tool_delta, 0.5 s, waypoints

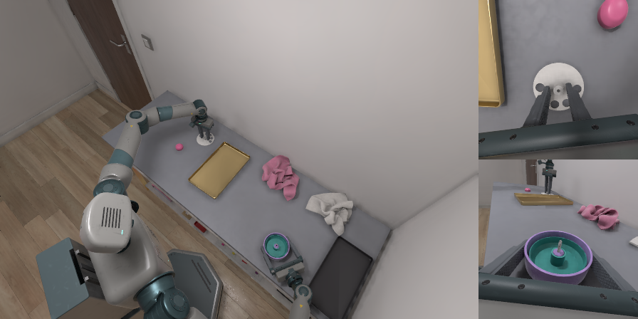R 157 1255 349, -33 31 89, 94 0 35, 123. L -236 1262 1030, 0 100 0, -91 0 41, 34. Base. Camera 1283, -1 83 56, 100 1 0

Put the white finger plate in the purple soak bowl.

R501500499500501501489 L501500506500500501476 B500500500
